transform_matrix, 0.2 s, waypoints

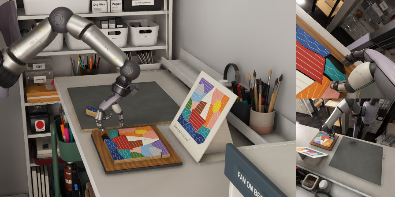R 315 -485 57, 12 -13 -98, -87 46 -17, 49, tips 13 9 105, 20 70 106, 5 70 105, -8 34 55. Base. Camera -482 -1798 675, 55 77 -32, 81 -59 0
matrix: -0.475 -0.872 0.117 0.315 -0.878 0.460 -0.135 -0.485 0.064 -0.167 -0.984 0.057; gripper: 0.049; thumb: 0.013 0.009 0.105; index: 0.020 0.070 0.106; middle: 0.005 0.070 0.105; ring: -0.008 0.034 0.055
base: 0.000 0.000 0.000

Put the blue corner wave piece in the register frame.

matrix: -0.468 -0.884 -0.013 0.298 -0.883 0.468 -0.043 -0.476 0.044 -0.009 -0.999 0.059; thumb: 0.013 0.008 0.105; index: 0.020 0.071 0.106
